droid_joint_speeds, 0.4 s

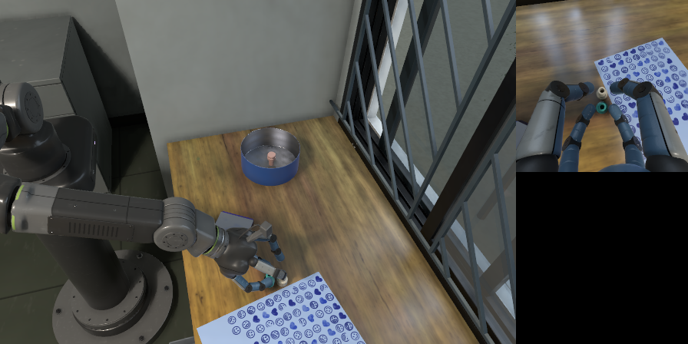R joints -83 -72 -109 95 103 -25 -39, 530 -433 814, 70 -13 -71, -62 -60 -50, 38, tips 0 -27 147, 27 0 147, 0 27 147, -27 0 147. Camera 395 -815 1540, 18 66 -73, 97 -25 0

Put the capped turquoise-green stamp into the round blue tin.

[-0.06, 0.04, -0.14, -0.01, 0.05, 0.13, 0.00, 0.74, 0.000, 0.000, 0.000, 0.000, 0.000, 0.000, 0.000, 0.000, 0.000, 0.000, 0.000, 0.000]
